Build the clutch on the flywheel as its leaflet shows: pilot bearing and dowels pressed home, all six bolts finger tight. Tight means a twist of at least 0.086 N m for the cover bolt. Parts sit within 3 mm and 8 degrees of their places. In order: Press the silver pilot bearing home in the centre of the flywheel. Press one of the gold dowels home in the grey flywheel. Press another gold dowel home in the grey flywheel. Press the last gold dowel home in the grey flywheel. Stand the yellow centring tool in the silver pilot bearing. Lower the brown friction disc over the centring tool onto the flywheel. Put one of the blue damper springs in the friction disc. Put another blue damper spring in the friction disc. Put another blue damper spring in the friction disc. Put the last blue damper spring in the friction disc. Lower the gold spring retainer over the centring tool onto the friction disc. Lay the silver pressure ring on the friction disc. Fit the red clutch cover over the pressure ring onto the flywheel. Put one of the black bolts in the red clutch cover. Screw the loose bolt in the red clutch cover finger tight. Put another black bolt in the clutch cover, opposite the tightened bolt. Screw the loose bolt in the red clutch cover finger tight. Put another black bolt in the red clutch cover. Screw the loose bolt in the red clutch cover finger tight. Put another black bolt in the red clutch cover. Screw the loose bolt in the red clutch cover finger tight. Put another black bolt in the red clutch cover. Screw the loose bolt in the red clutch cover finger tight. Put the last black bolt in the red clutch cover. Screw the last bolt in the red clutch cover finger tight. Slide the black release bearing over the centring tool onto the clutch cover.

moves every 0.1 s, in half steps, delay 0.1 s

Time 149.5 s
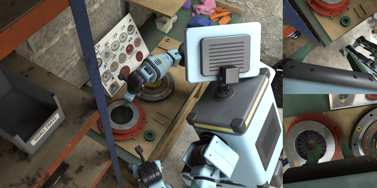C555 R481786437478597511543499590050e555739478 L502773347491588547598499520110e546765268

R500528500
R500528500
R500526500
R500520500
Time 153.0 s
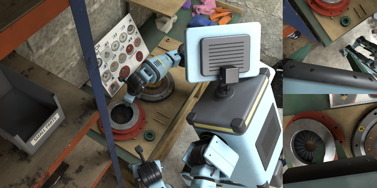C555 R481789437478597510543500590031e555741479 L502773347491588547598499520110e546765268

R500512498
R500510498
R498512498502500500515
hold
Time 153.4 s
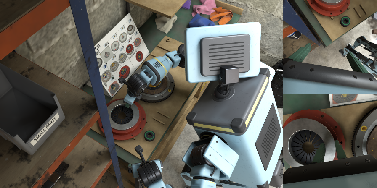C555 R482793437478597510543500590031e555743479 L502773347491588547598499520110e546765268

hold
hold
hold
hold
hold
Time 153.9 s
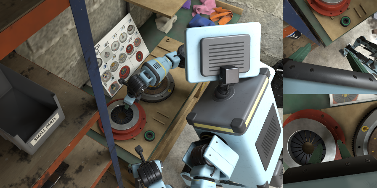C555 R481793437478597511543500590046e554743479 L502773347491588547598499520110e546765268

R500490500
R500478500500500500505
R500470498500496502500
R497474495501490506500
R494484489500484508500
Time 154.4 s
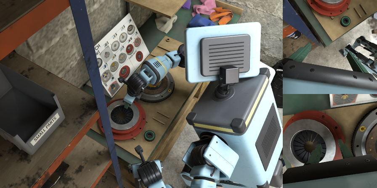C555 R481790437477597511542500591051e555741479 L502773347491588547598499520110e546765268

R491494486500478510504
R490498484503474514500
R490498482503472514505
R490496480501470514500
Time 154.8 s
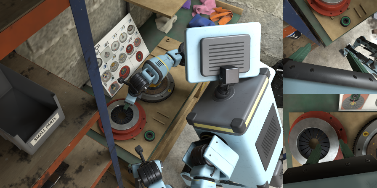C555 R480787434468595508528501596055e555740480 L502773347491588547598499520110e546765268

R489498478501470516504
R489498478501470516500
R491498477503470514503
R492498479503472514500
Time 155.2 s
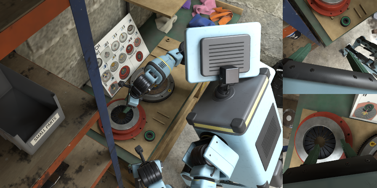C555 R477787430457590501506502600064e556741483 L502773347491588547598499520110e546765268

R492498481501476512506
R492500483500480508500
R491502486499482506506
R490506484499484506500
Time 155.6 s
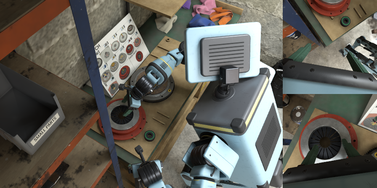C555 R476787426450586494487500599073e556742485 L502773347491588547598499520110e546765268

R490506484499486504506
R490506482499484504500
R490506484499484504503
R494512489499488504500
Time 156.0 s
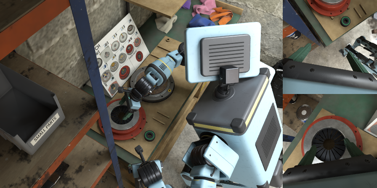C555 R474788422448584487475500597085e556745484 L502773347491588547598499520110e546765268

R494516493498494502500
R497520496500496500500
R500518498
R500512500500500500500
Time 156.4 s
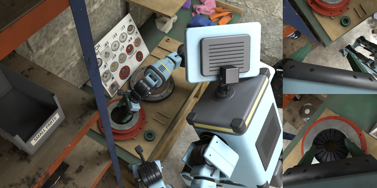C555 R472791420448584483469500595088e556747484 L502773347491588547598499520110e546765268

R500504500
hold
hold
R500500500500500500522
hold
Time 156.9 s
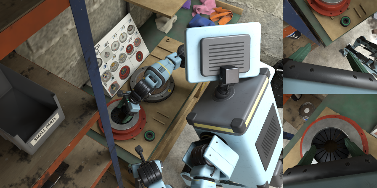C555 R472792420448584483469500595088e556748484 L502773347491588547598499520110e546765268

hold
hold
hold
hold
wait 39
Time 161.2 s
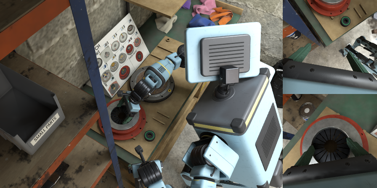C555 R472792420448584483469500595099e556748484 L502773347491588547598499520110e546765268

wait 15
R500496500
R500492500
R500484500
R502478500
R502476498
R502478498
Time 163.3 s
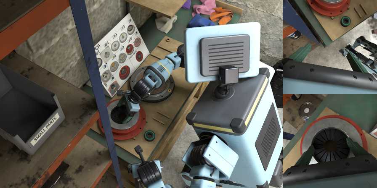C555 R472791420448584483469500595099e556747484 L502773347491588547598499520110e546766268

R502482500
hold
hold
hold
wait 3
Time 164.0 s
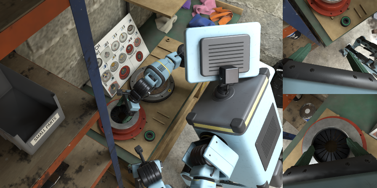C555 R472790420448584483469500595099e555747483 L502773347491588547598499520110e546765268

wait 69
R504486501500502502500
R505480505500504502500
R508474509498506502500
R511470512498508500500
R514466519500512500500
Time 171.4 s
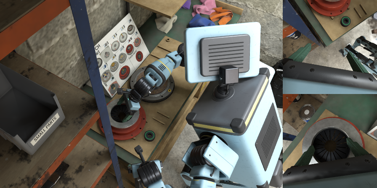C555 R473788421447584485472500596099e556745484 L502773347491588547598499520110e546765268

R518464527500518502500
R524466536500522502500
R529468541500526502500
R530470545500528502500
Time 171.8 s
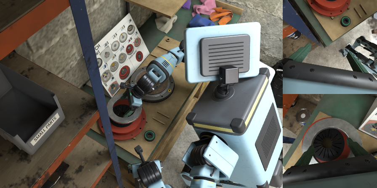C555 R476782426446584492484500599099e558741488 L502773347491588547598499520110e546765268

R532472544500528500500
R533474548500528500500
R535476548500528502500
R535476548500528502500
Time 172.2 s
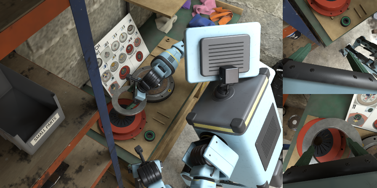C555 R482778436446584503506500600099e562736493 L502773347491588547598499520110e546766268

R534474546500528502500
R535476548500528500500
R537480547500528500500
R537484549500528502500
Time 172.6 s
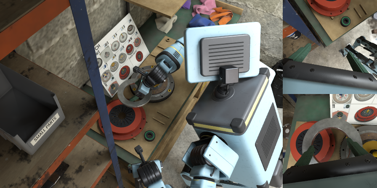C555 R490775446447584515527500596099e566732499 L502773347491588547598499520110e546766268

R539488551500528502500
R538488553500528500500
R538488553500528500500
R538490553500528502500
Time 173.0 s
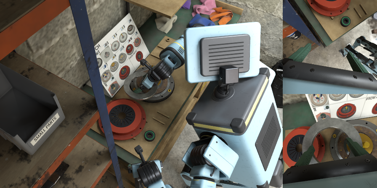C555 R497773457452584526547500588099e571730504 L502773347491588547598499520110e546766268

R539492551500528502500
R539492551502528500500
R539492551502528500500
R537494547500526500500
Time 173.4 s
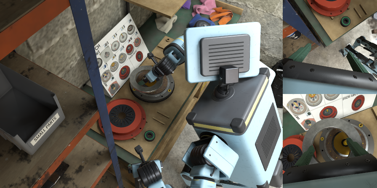C555 R505773468458584535565500576099e576730510 L502773347491588547598499520110e546766268

R534496544500524502500
R527508533502520502500
R521518524502514500500
R510526510
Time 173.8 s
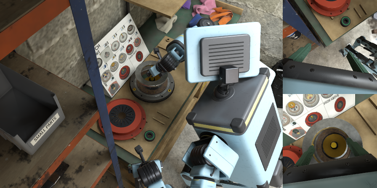C555 R512775478465584543578500563099e580730515 L502773347491588547598499520110e546765268

R503528504
R502532498
R502530498500500502500
R502526498e498504498
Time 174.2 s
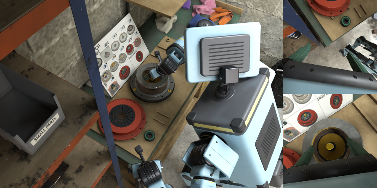C555 R513783480467584543579500561099e580734516 L502773347491588547598499520110e546765268

R502520498e498502498
R502510498
R502504498
hold
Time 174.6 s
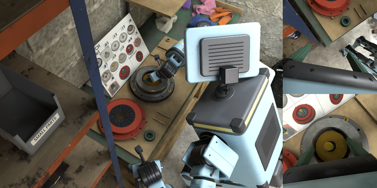C555 R513789480466584543579500561099e580737516 L502773347491588547598499520110e545766268

R504494497
hold
hold
hold
hold
hold
hold
R502492498
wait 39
R501492496
R501494496
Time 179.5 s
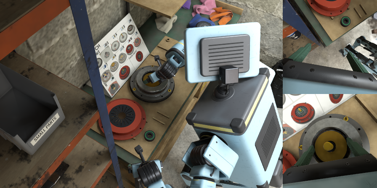C555 R513790480467584543579500561099e580737516 L502773347491588547598499520110e545766268

R501496496
R502496498
R504496497
R504496497
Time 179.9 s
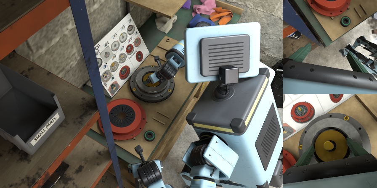C555 R513791480467584543579500561099e579738516 L502773347491588547598499520110e545766268

hold
R502494498
hold
hold
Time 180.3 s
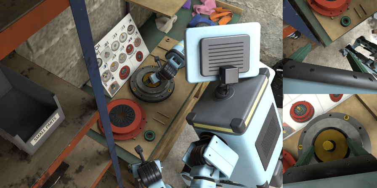C555 R513792480467584543579500561099e579738516 L502773347491588547598499520110e545766268

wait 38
R502492498
R502496498
R502498498
R502498498
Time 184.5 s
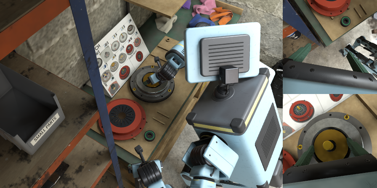C555 R513792480467584543579500561099e579738516 L502773347491588547598499520110e545766268

R502498498
R502498498
R502500498
R502502498
hold
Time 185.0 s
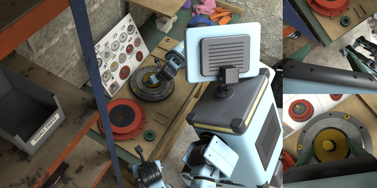C555 R513793480467584544579500561099e579739516 L502773347491588547598499520110e545766268

hold
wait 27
R502502498500500500497
hold
hold
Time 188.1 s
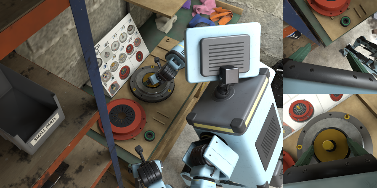C555 R513793480466583544579500561099e579739516 L502773347491588547598499520110e545766268

hold
hold
R500498500
R500494500
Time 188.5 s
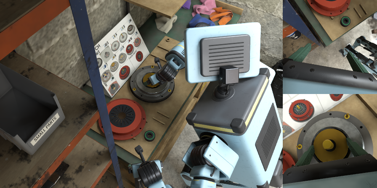C555 R513793479466583544579500561096e579739516 L502773347491588547598499520110e545766268

R500488500500500500505
R502484500
R500480500500500500497
R500474500
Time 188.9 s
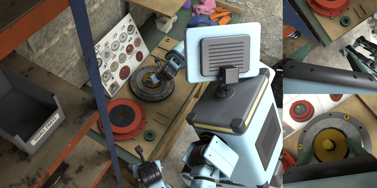C555 R513792479467584544579500561099e579738516 L502773347491588547598499520110e545766268

R502480500
R500492500
R500496500
hold
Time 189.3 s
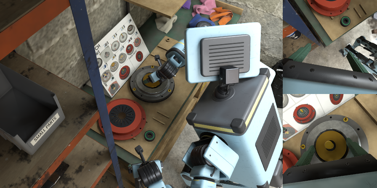C555 R513788479466583544579500561097e580736516 L502773347491588547598499520110e545766268

R500500500500500500505
hold
hold
hold
R500500500500500500505
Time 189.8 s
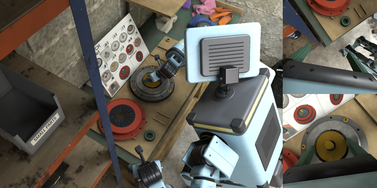C555 R513788479466583544579500561097e580736516 L502773347491588547598499520110e545766268

R500500500500500500505
R500500500500500500496
hold
hold
